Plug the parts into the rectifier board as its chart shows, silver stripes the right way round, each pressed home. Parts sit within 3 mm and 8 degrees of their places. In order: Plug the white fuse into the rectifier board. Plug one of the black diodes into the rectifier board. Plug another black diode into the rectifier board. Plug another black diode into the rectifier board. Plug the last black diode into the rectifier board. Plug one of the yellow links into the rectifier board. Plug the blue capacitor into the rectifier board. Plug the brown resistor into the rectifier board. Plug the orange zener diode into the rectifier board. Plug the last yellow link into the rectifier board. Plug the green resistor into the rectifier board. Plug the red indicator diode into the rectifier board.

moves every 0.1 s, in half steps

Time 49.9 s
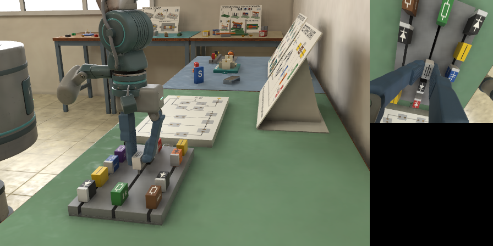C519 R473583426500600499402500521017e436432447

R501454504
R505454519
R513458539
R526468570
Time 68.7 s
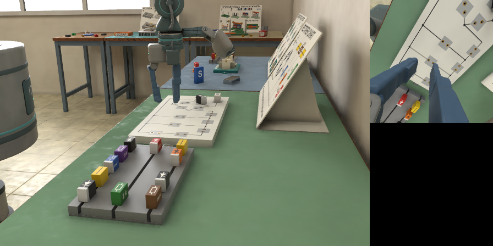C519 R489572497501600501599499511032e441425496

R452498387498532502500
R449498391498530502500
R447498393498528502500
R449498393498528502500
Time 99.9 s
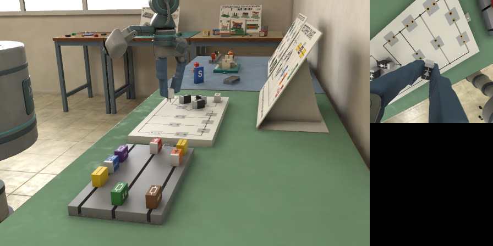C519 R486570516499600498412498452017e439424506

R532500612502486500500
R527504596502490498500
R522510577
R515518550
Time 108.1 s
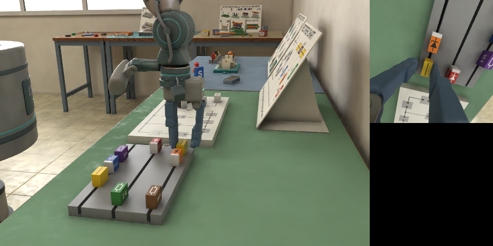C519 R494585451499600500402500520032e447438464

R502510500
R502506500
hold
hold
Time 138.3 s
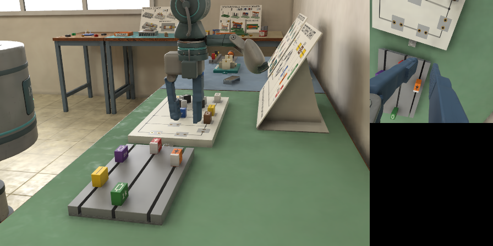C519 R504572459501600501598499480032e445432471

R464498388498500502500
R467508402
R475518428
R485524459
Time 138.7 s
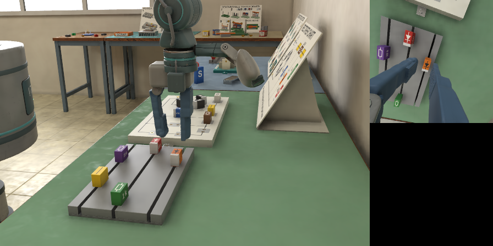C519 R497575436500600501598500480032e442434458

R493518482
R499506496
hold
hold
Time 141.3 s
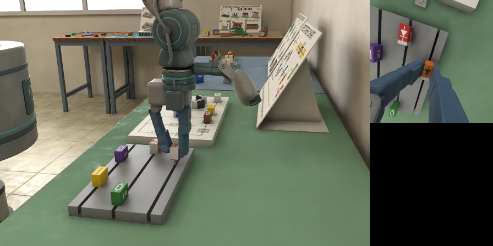C519 R496582436500600500598500480017e444439456

R497454504
R499454518500498500500
R495460536500492500500
R493470558500472500500
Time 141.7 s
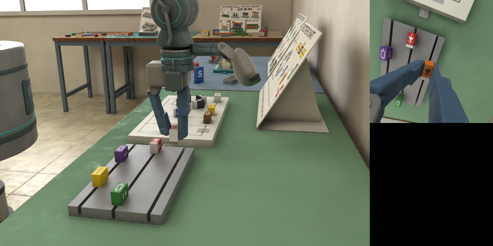C519 R495573440500600500598500482017e441432459

R492478574500452500500
R491486580500440500500
R491492580502436500500
R491496580502436500500
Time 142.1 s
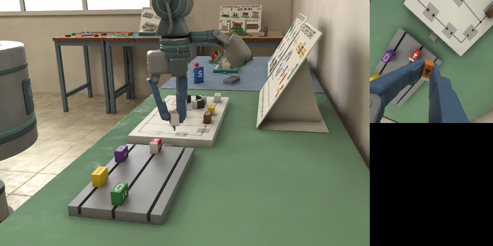C519 R494570457500600499597500525017e441427469

R494496578502436500500
R492496576502434500500
R492498576502434500500
R492498578502436498500
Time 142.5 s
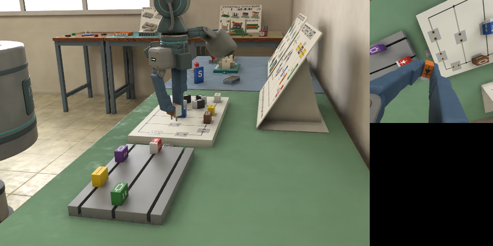C519 R493570473500600500572500569017e441425479

R493498580502436498500
R491500580502436500500
R491502580502440500500
R490508577502456500500
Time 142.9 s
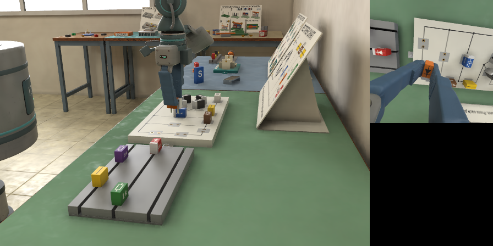C519 R492571489501600501537499593017e441425490

R491512572500474500500
R493516550
R495516526
R499510508
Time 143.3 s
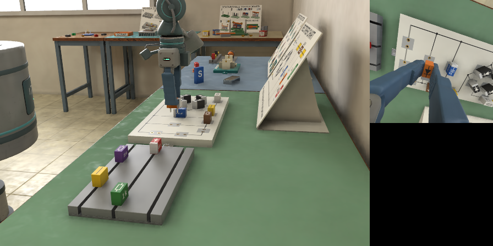C519 R491574502500600500521500598017e443427497

R498502502
hold
hold
R498508500
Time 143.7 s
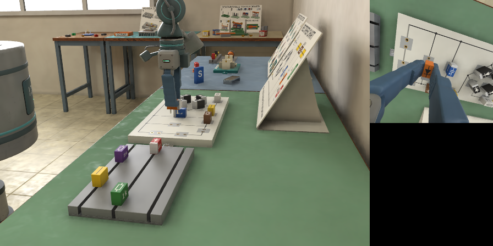C519 R491575502501600501521499598017e443428497

R498520498
R498526498
R498524500
R498520502
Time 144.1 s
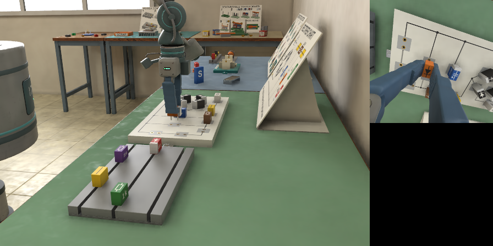C519 R491581502500600501521499598017e446432497

R498514502
R498512500
R498514500
R498514500
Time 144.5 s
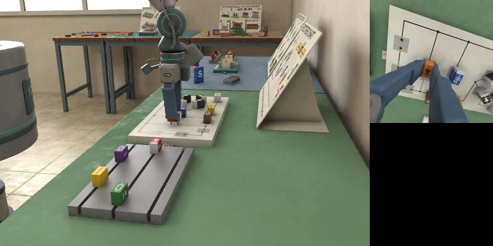C519 R491584502500600501521499598017e448435497

R498514500
R498516500
R498518500
R498518500
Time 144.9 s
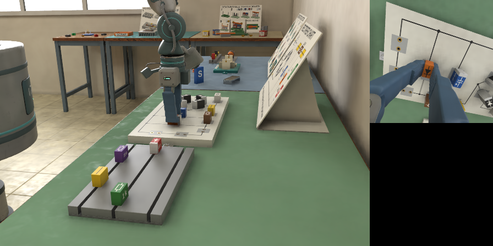C519 R491587502500600501521499598017e449437497

hold
R498506502
R498502502
R498498502
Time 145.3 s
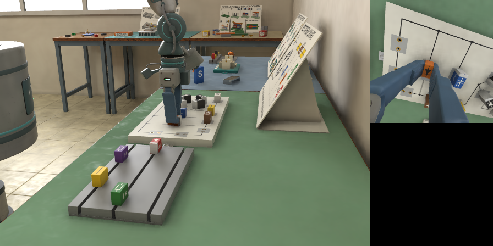C519 R491587502500600501521499598017e449437497

R498496502
hold
hold
R498496502500500500515
R498496502500500500509
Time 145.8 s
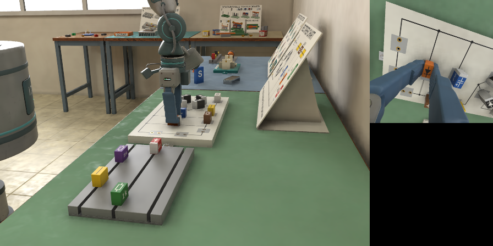C519 R491587502500600501521499598018e449436497

hold
hold
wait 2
R498496502
R499494504
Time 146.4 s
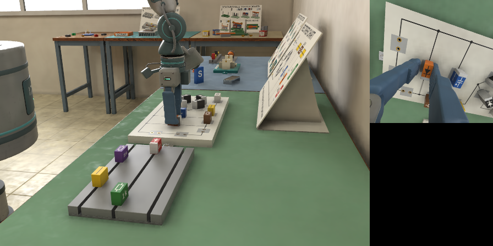C519 R491586502500600501521499598026e449436497

R499488506
R497478504
R496466501
R498456500
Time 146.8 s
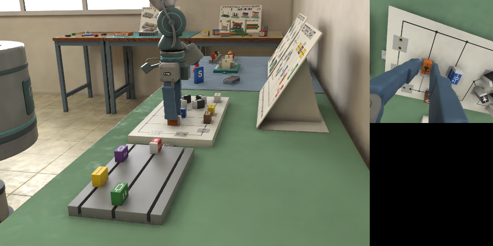C519 R491582502500600501521499598026e447433497

R496454491500498500506
R488456475
R479466449500486500500
R465478422500468500500
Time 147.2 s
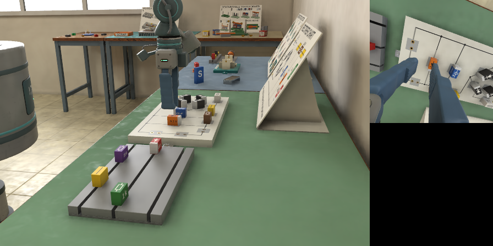C519 R488574497501600501516499599032e442425493

R457488403500452500500
R453492392500440500500
R452496387498432502500
R451500389498430502500
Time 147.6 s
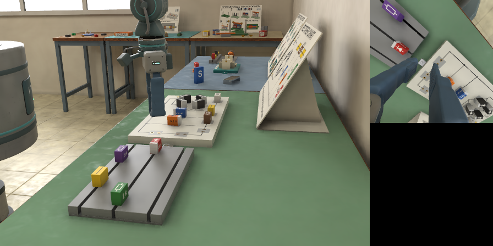C519 R480572477501600502479498598032e438421478

R453500392498430500500
R455498390498430500500
R454496388496430501500
R449498389496428501500
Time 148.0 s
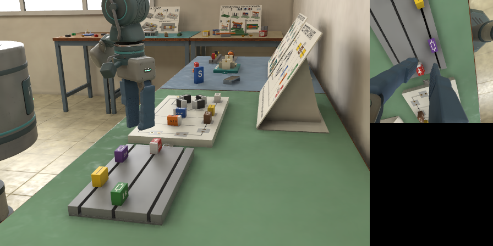C519 R469572449501600501427499568032e433420462

R449500391498430502500
R451502393498434500500
R455506400496448499500
R461512414496468501500
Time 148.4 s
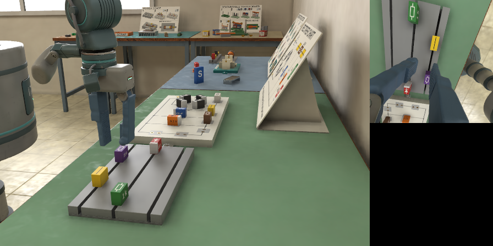C519 R459573426501600501404501527032e426421446

R471518436498486502500
R483520462
R491516482
R497506495
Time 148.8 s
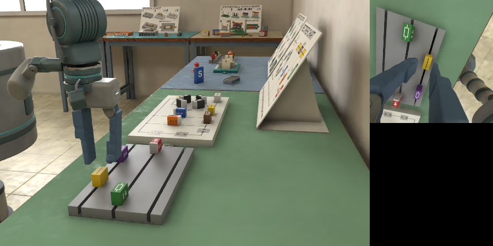C519 R455577416500600501402500520032e425425439

R498500500498500500500
hold
hold
R496506499
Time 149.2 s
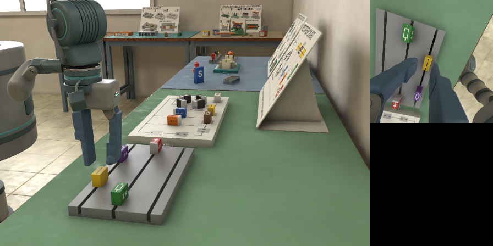C519 R455578416500600500402500520032e425425439

R496516499
R498522498
R500524498
R502522500
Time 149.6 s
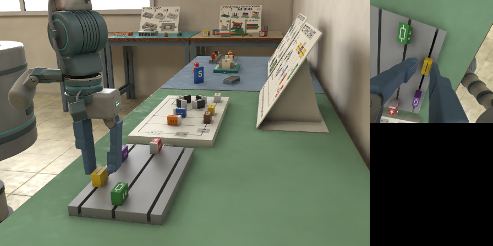C519 R455583415500600500402500520032e427429437

R502518500
R502512500
R500506500
hold
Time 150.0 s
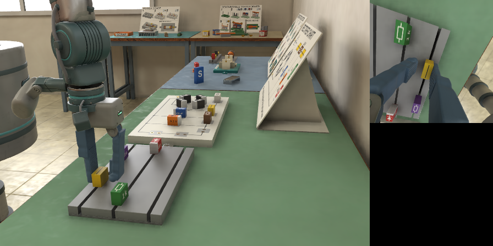C519 R455586415500600500402500520032e429432436

R498498502
R498498502500500500468
hold
hold
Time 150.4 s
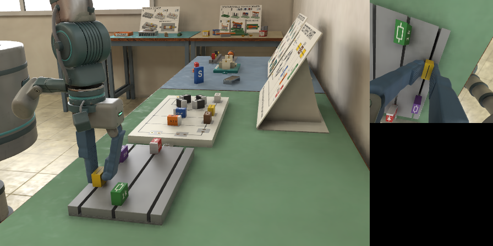C519 R455586415500600500402500520017e429432436

hold
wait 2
R498490500
R498482500
R498472502
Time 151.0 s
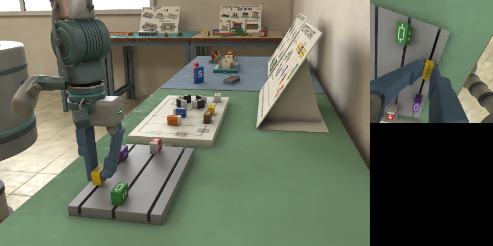C519 R455585415500600500402500520017e428431436

R496466501
R496460501
R500454502
R510454514
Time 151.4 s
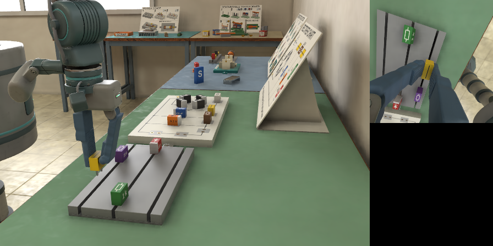C519 R455577415500600500402500520017e425425439

R519460530
R533470553
R548480570
R558488584
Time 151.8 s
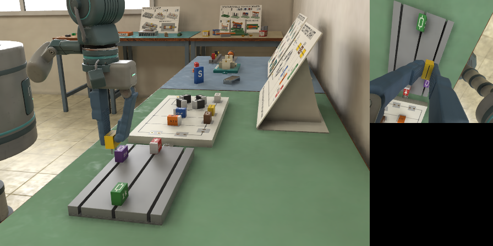C519 R463570426500600500402500520017e427420448

R564494593
R567498598
R570498596
R570500594502498500500
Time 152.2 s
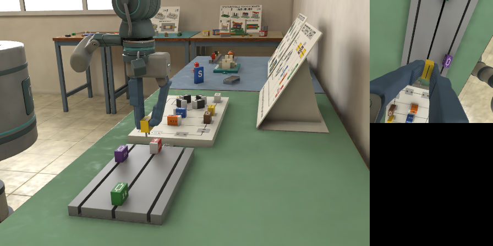C519 R478570446499600499402500520017e435422462

R568500594
R568500594502500498500
R568498594
R566498594
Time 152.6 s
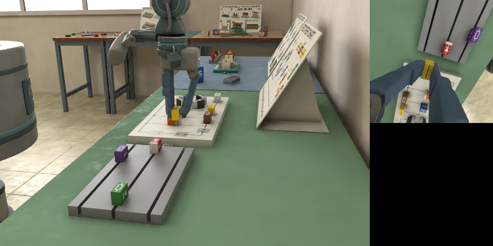C519 R492570464499600500402499520017e442426475

R563498591
R555504577
R544512561
R529518540
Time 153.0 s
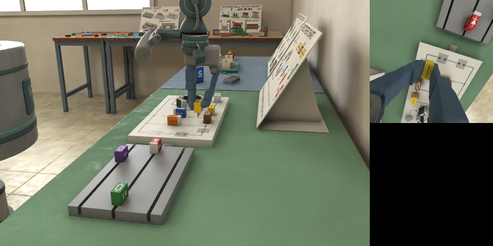C519 R506572484499600500402499520017e447433485

R516518523
R504512511
R499500504500500500500
hold
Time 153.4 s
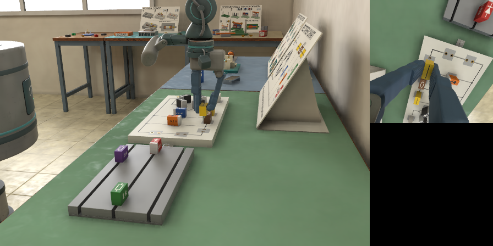C519 R508575487499600500402499520017e449436487

R498498500
R498500500
R496512501
R494522501
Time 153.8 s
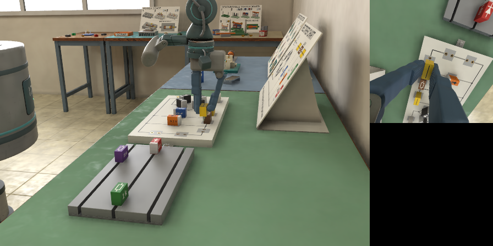C519 R508576487499600500402499520017e449437487

R496526501
R498522502
R496520501
R496514501
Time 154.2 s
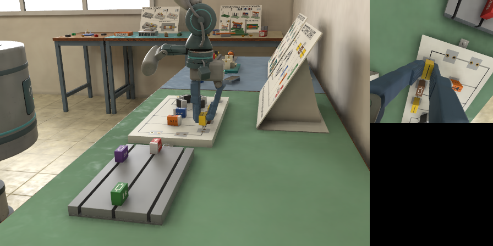C519 R508581487498600500402498520017e451441487

R498512502
R498512502
R495514503
R495516503
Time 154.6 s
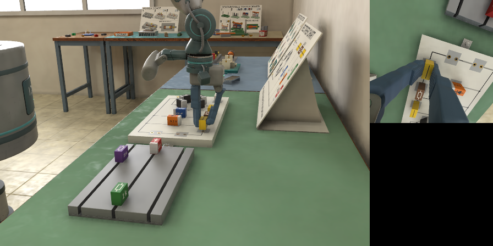C519 R508585487499600500402499520017e452443487

R495518503
R495520503
R495520503
hold
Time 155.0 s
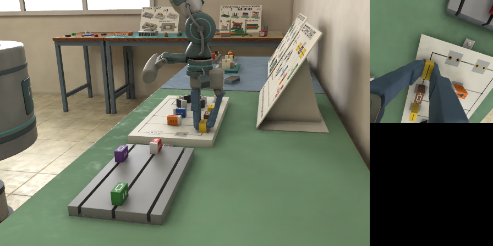C519 R508586487499600500402499520017e453444487

R496508501
R496502501
R496500501
R495498503
